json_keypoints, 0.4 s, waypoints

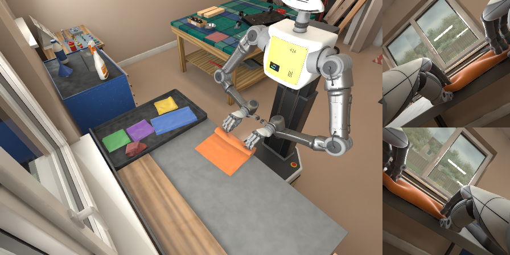R 433 -76 24, 74 1 -68, 68 1 74, 10, tips 16 34 134, 25 60 136, 7 61 135, -11 65 131. L 429 96 24, 74 1 -67, -67 -1 -74, 13, tips 16 -33 135, 26 -60 136, 7 -63 135, -11 -62 132. Base. Camera 1135 614 1061, -37 -59 -72, -81 59 -7
{"right": {"points": [344.6, -77.1, 105.8, 422.8, -75.8, 13.6, 442.9, -75.6, 35.4], "thumb": [15.9, 34.5, 134.1], "index": [25.3, 59.7, 136.0], "middle": [6.5, 60.9, 135.4], "ring": [-11.4, 64.9, 131.0]}, "left": {"points": [340.3, 94.9, 105.0, 417.7, 96.1, 12.0, 439.9, 96.3, 36.2], "thumb": [15.5, -32.6, 134.7], "index": [25.5, -60.5, 136.2], "middle": [6.7, -62.7, 135.4], "ring": [-11.0, -61.8, 131.9]}, "base": [0.0, 0.0, 0.000]}

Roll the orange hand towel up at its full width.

{"right": {"points": [347.2, -77.0, 112.1, 425.0, -75.6, 20.2, 439.1, -75.5, 34.4], "thumb": [17.2, 41.4, 134.3], "index": [24.9, 51.6, 135.0], "middle": [6.5, 52.8, 135.5], "ring": [-11.4, 58.4, 131.0]}, "left": {"points": [344.2, 95.0, 111.0, 422.4, 96.2, 19.4, 436.5, 96.3, 33.6], "thumb": [16.5, -35.5, 134.5], "index": [25.0, -54.9, 135.6], "middle": [6.9, -53.8, 135.4], "ring": [-11.0, -53.1, 131.5]}, "base": [-0.2, 0.1, 0.000]}
